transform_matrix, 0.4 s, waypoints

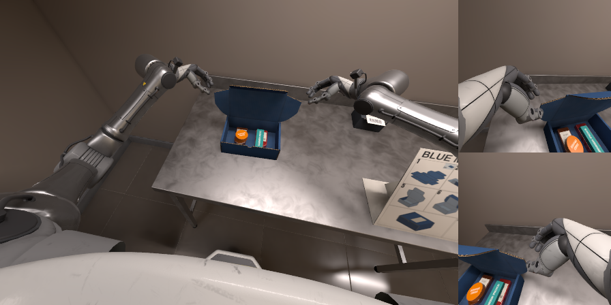R 755 -209 231, 4 68 -73, 100 -7 0, 30, tips 15 28 134, 26 73 135, 7 74 135, -11 43 72. L 749 203 232, 7 -68 -73, -100 -7 -4, 30, tips 15 -28 134, 25 -73 135, 7 -74 135, -11 -43 71. Base. Camera 128 12 677, 57 10 -81, 17 -99 0
right matrix: 0.051 0.998 0.041 0.755 0.730 -0.066 0.681 -0.209 0.682 -0.005 -0.731 0.231; gripper: 0.030; thumb: 0.015 0.028 0.134; index: 0.026 0.073 0.135; middle: 0.007 0.074 0.135; ring: -0.011 0.043 0.072
left matrix: 0.024 -0.997 0.074 0.749 -0.731 -0.068 -0.679 0.203 0.682 -0.038 -0.730 0.232; gripper: 0.030; thumb: 0.015 -0.028 0.134; index: 0.025 -0.073 0.135; middle: 0.007 -0.074 0.135; ring: -0.011 -0.043 0.071
base: 0.000 0.000 0.000

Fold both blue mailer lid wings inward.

right matrix: 0.040 0.997 0.065 0.754 0.727 -0.073 0.683 -0.181 0.686 0.020 -0.728 0.201; gripper: 0.021; thumb: 0.016 0.032 0.134; index: 0.026 0.068 0.135; middle: 0.007 0.068 0.135
left matrix: 0.018 -0.998 0.068 0.753 -0.731 -0.059 -0.679 0.176 0.682 -0.037 -0.731 0.202; gripper: 0.020; thumb: 0.016 -0.032 0.134; index: 0.025 -0.070 0.135; middle: 0.007 -0.068 0.135
